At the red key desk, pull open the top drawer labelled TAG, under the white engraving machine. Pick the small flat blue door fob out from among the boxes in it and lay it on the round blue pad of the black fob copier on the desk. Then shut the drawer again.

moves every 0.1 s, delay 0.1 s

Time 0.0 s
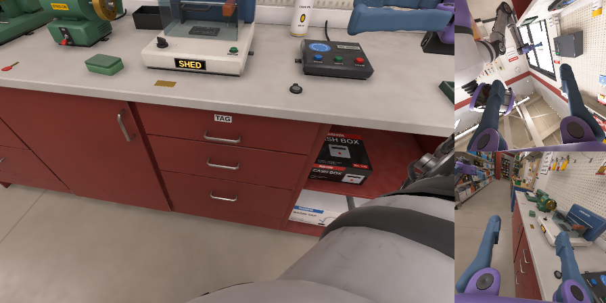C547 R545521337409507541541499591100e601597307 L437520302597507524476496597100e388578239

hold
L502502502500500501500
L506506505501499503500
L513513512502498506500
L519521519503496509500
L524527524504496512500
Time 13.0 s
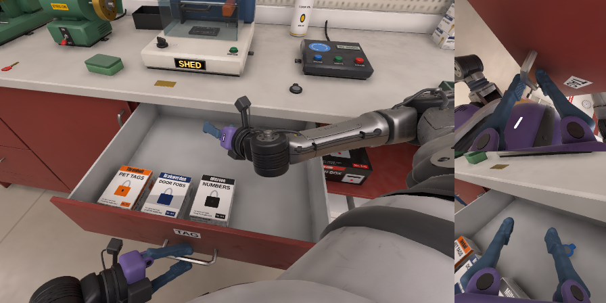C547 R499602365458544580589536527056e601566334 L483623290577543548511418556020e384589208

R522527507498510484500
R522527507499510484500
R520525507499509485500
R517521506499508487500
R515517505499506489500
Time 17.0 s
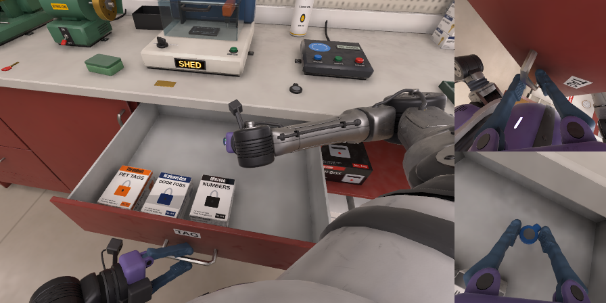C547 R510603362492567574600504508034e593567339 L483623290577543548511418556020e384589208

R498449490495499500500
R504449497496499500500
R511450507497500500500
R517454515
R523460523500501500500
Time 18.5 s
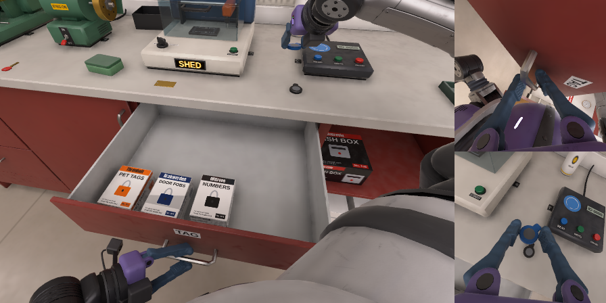C547 R550555402495565576600502505034e621536322 L483623290577543548511418556020e384589208

R534499541504502500500
R534502541504502499500
R533505541504501499500
R533508541504501500500
R531511541504501500500
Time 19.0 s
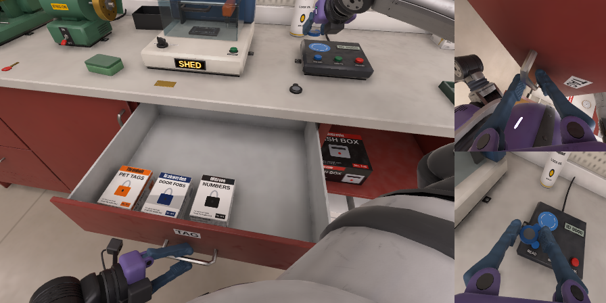C547 R569556425498560580600501502034e622535320 L483623290577543548511418556020e384589208

R527515538504501499500
R523517533504501499500
R516515523503501500500
R509511514502501500500
R503506506
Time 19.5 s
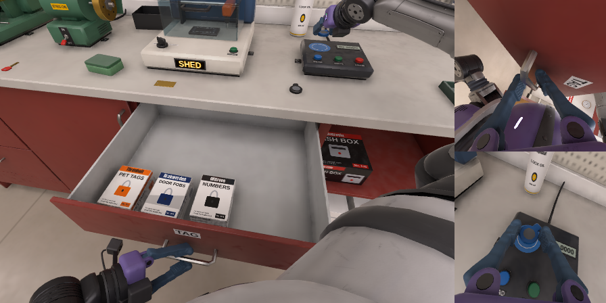C547 R580563440499555583600500501034e619539324 L483623290577543548511418557020e384589208

hold
hold
hold
R499506500
R499511500
R499516500
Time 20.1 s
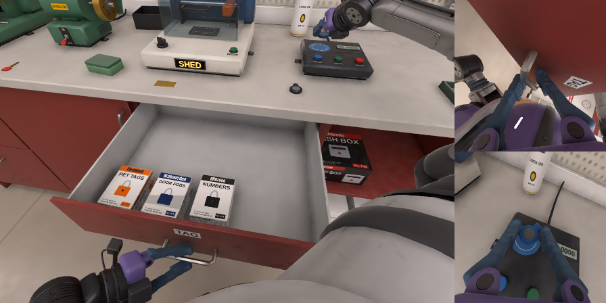C547 R580565441499555583600500500034e619539324 L483623290577543548511418556020e384589208

R499518499
R499515499
R500510500500500500522
R500505500
hold
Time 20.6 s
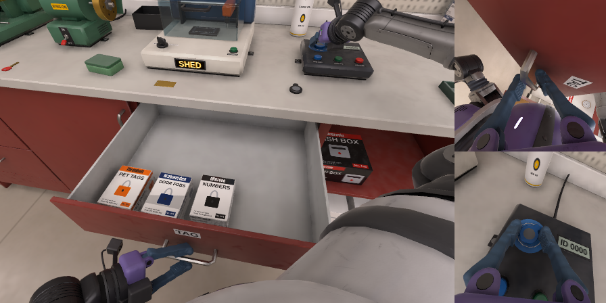C547 R580573441500555584600500500035e619540324 L483623290577543548511418556020e384589208

hold
hold
hold
R500495499 L501499504500499501530
R500488498 L502498511500498501500
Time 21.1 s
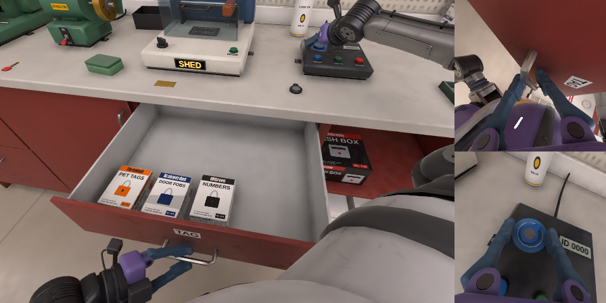C547 R580572440500555583600500500056e619540324 L483623291576544548511418557019e384589208

R500477494500500500504 L504499522501495503500
R500469489500500500507 L506498535502493505500
R501467480 L507498545502491506500
R500470473499500500512 L507500551501489507500
R500474468e514485479 L507500554501488508500
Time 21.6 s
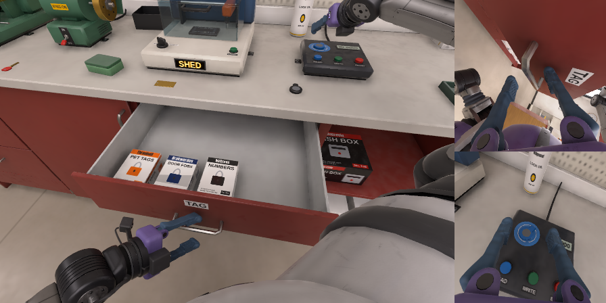C547 R580558433500555584600500500068e622535320 L486623307567548557511418556049e393597215

R500478467500500500507e514485476 L507500555502489508500
R501480467e512486477 L508500554501491506500
R500482469 L508500553501494504500
R500487477 L509500552
R500492487 L509500552
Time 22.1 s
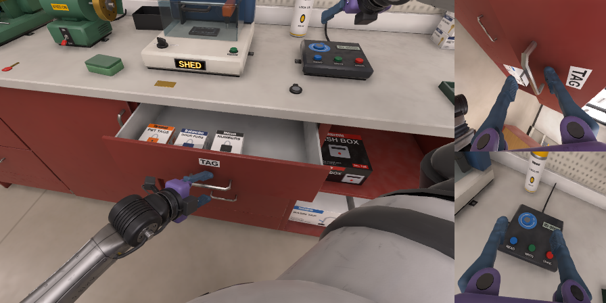C547 R580546416500555584600500500078e628527308 L491623337551553568511418556050e411602235

R500497495 L510500553
R500500499499500500505 L510500552
L509500548
L509500544
L507500535500499500500
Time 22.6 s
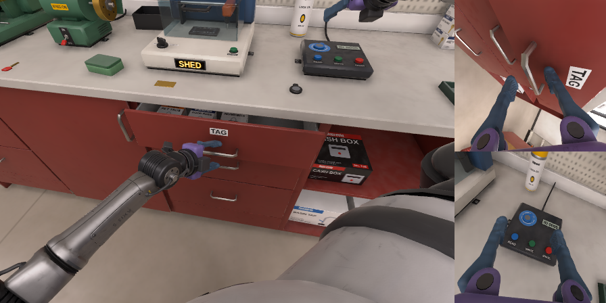C547 R580545413500555583600500500083e630526306 L496623367551553567511418556050e428588261

R500501500500500500497 L505500526
L503500516
L502500509
R500500500500500500507 L501500505
L501500504
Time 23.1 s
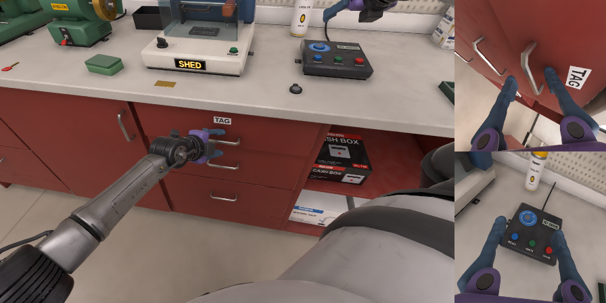C547 R580545413500555583600500500083e630526306 L498623375550553568511418557050e436583266

L500500503
L500500503
hold
L500501502
L500501502
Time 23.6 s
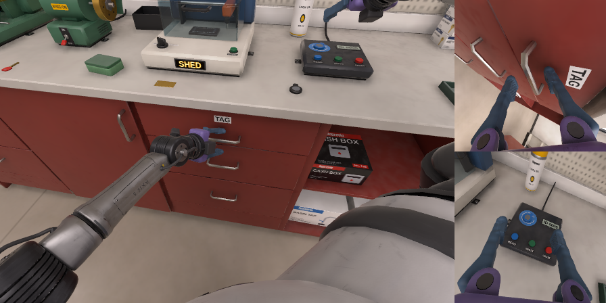C547 R580545413500555583600500500080e629526306 L498623376550553568511418556050e437582267

L500500502
L500500502
L500501502
L500501503
hold
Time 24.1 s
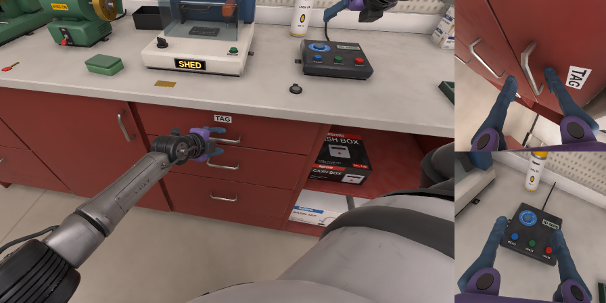C547 R580545413500555583600500500080e630526306 L498623377551553568511418556049e438581268

L500501502
hold
hold
L498498498
L494495493500500500506
L489489484
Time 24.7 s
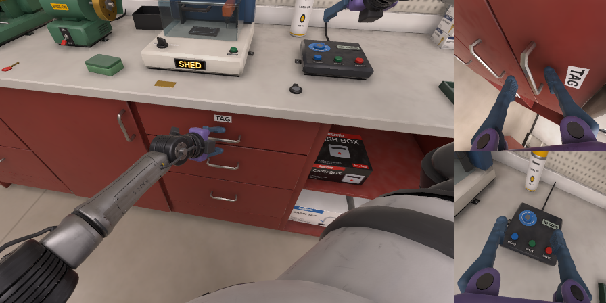C547 R580545413500555583600500500080e629526305 L497621376550553568511418556050e435582266

L484484475499500500515
L481481469
L479481465500501500511
L480482466
L483484470500500500505e474508479
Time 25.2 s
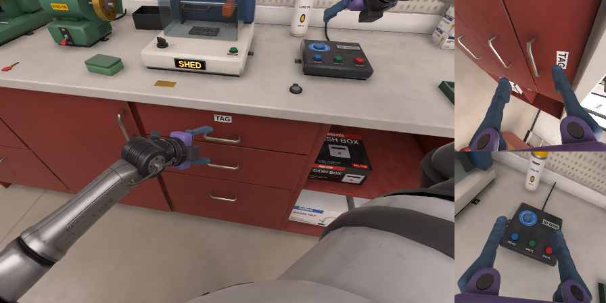C547 R580545413500555583600500500080e630526305 L487612360550553568511418556075e414586256

L489489479
L494494487
L497497494
hold
hold
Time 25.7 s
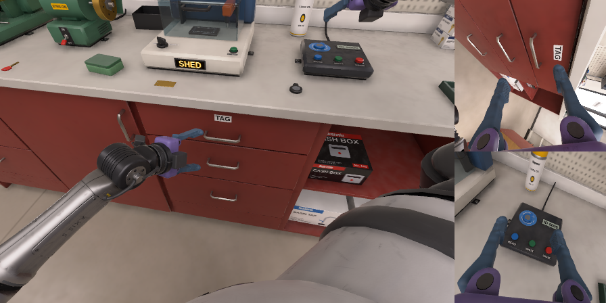C547 R580545413500555583600500500080e630526305 L483608353550553568511418556080e409588251

hold
hold
hold
hold
hold
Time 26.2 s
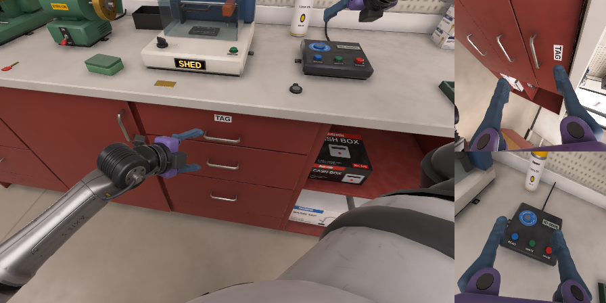C547 R580545413500555583600500500080e629526305 L483608353550553568511418556080e409588251

hold
hold
hold
hold
hold
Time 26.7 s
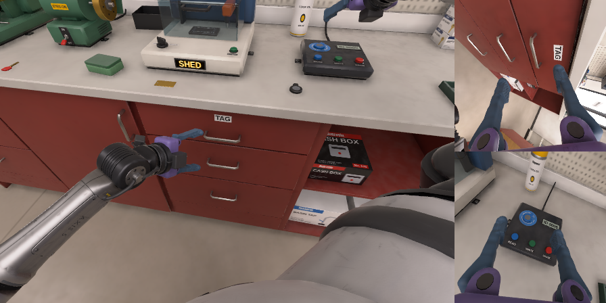C547 R580545413500555583600500500080e629526305 L483608353550553568511418556080e409588251

done
